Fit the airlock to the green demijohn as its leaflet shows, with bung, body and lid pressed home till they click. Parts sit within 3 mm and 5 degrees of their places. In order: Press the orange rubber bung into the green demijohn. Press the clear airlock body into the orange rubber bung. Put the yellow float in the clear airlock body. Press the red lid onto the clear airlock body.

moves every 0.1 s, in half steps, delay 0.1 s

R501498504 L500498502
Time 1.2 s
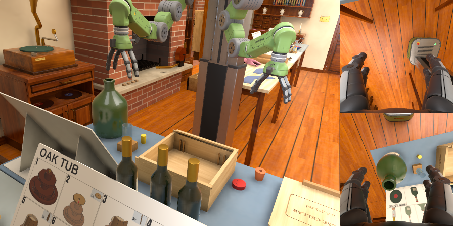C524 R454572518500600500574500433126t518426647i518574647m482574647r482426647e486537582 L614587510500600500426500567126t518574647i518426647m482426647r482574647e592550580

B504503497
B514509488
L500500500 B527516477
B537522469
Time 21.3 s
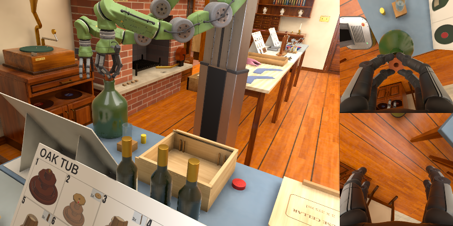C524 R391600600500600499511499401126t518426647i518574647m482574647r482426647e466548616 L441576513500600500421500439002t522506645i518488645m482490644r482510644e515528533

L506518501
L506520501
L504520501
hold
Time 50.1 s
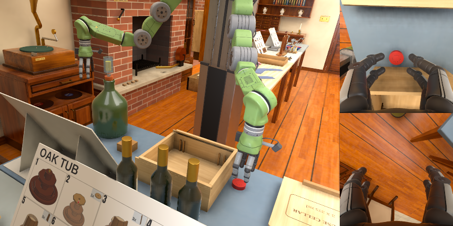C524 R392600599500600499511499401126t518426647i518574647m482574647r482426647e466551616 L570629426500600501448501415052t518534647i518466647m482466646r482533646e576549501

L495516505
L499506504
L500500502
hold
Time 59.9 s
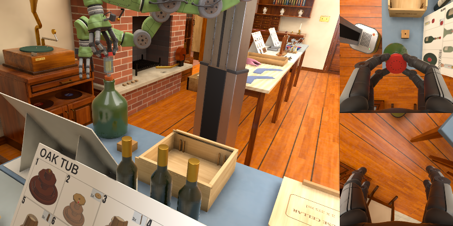C524 R391600600500600499511499401126t518426647i518574647m482574647r482426647e466552616 L440553513526595484447500415024t519520646i518479646m482479645r482520645e500501537

L513502496508500511500i504537480m504535481r504464480
L513502496510500516500i504537480m504536481r504464480
L513504496512500518500i504537480m504536481r504464480
L510504497512500518500i504537480m504536481r504464480
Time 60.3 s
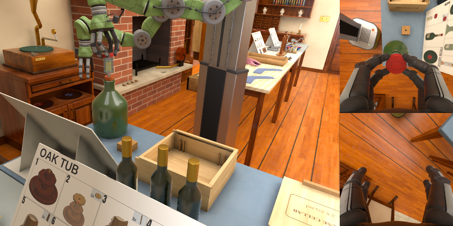C524 R391600600500600499511499401126t518426647i518574647m482574647r482426647e466552616 L441554512518598489447500415024t519520646i518479646m482479645r482520645e505507535

L508504499512500518500i504537480m504536481r504464480
L506502499510500516500i504537480m504536481r504464480
L504502499508500513500i504537480m504535481r504464480
L504502501507500509500i504537480m504535482r504464480
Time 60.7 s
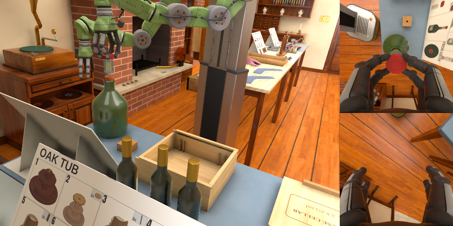C524 R391600600500600499511499401126t518426647i518574647m482574647r482426647e466552616 L441555512504600497447500415024t519520646i518479646m482479645r482520645e511515533

L504500501503500505500i504537480m504535482r504464480
L504498501i504537480m504536482r504464480
Li504537480m504536481r504464480
Li504537480m504536481r504464480
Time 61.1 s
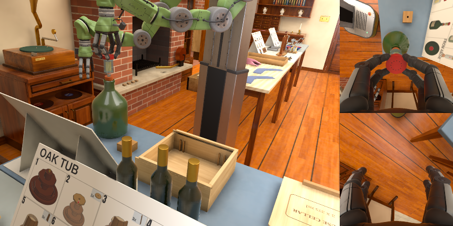C524 R391600600500600499511499401126t518426647i518574647m482574647r482426647e466552616 L441555512500600500447500415024t519520646i518479646m482479645r482520645e512518532

Li504537480m504535482r504464480
Li504537480m504535482r504464480
L506498499i504537480m504535482r504464480
L508498499i504537480m504536482r504464480
Li504537480m504536482r504464480
Li504537480m504536482r504464480
Li504537480m504535482r504464480
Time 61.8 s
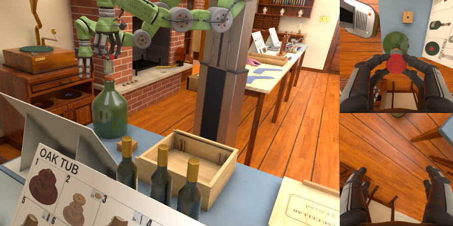C524 R391600600500600499511499401126t518426647i518574647m482574647r482426647e466552616 L442555512500600500447500415024t519520646i518479646m482479645r482520645e513518532

L504498501i504537480m504535482r504464480
L504502503i504537480m504536482r504464480
L501504504i504537480m504536482r504464480
L501506504i504537480m504535482r504464480
L504508503i504537480m504535482r504464480
L504508501i504537480m504535482r504464480
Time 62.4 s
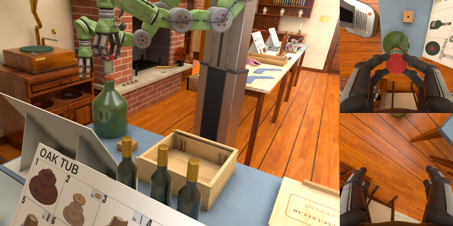C524 R391600600500600499511499401126t518426647i518574647m482574647r482426647e466552616 L441556513500600500447500415024t519520646i518479646m482479645r482520645e512519532

L506510501i504537480m504535482r504464480
Li504537480m504536482r504464480
Li504537480m504536482r504464480
Li504537481m505536482r504464481
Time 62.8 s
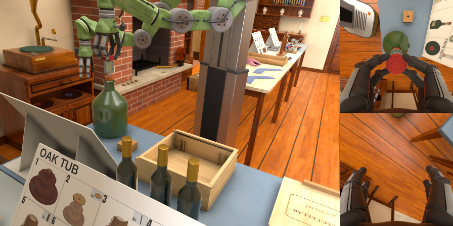C524 R391600600500600499511499401126t518426647i518574647m482574647r482426647e466551616 L441557513500600499447499415024t519520646i518479646m482479645r482520645e512519532

Li505537481m505536482r504464481
Li505537481m505536482r504464481
L504510501i505537481m505536482r505464481
L504514501i505537481m505536482r505464481
Li505537481m505536482r505464481
L506510499i505537481m505536482r505464481
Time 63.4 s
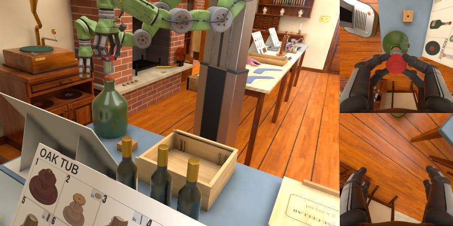C524 R391600600500600499511499401126t518426647i518574647m482574647r482426647e466551616 L441557513500600499447499415024t519520645i518479646m482479645r482520645e512519532

L506506499i505537481m505536482r505464481
L506502501i505537480m505536481r505464480
Li505537480m505536481r505464480
Li505537480m505536481r505464480
Li505537480m505536481r505464480
